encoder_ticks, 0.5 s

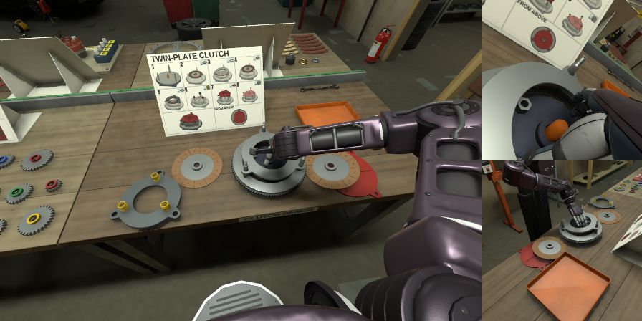R joints 89 54 -116 117 36 -67 104, 494 -211 922, 2 5 -100, 94 -35 0, 81, tips 38 3 104, 16 108 92, 3 96 105, -10 90 103, -32 103 71. Torso joints 715. Base. Head -13 52. Camera 126 -23 1429, 60 -14 -79, -23 -97 0
3062,2667,726,3379,2455,1287,3229,81,38,3,104,16,108,92,3,96,105,-10,90,103,-32,103,71,715,0,0,2048,1897,2639

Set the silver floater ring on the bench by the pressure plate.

3042,2707,746,3393,2420,1354,3259,81,57,-23,86,11,123,77,3,96,105,-10,90,103,-32,103,71,716,0,0,2048,1897,2639
